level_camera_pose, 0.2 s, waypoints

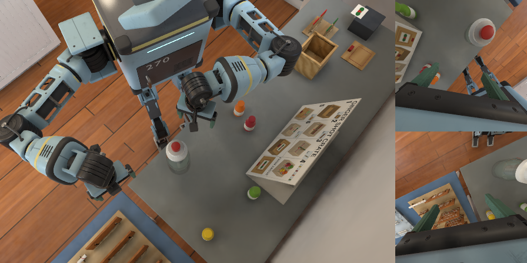R -253 927 181, 0 100 0, 80 0 60, 108. L -3 924 406, -1 100 -1, -95 0 32, 100. Base. Camera 1219, 0 93 37, 100 0 0
R437732295500600500580500560108 L499731352499600499405500532100 B500500500

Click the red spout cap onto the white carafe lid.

R437732295500600500580500559108 L514729367500600500405500532108 B501501500
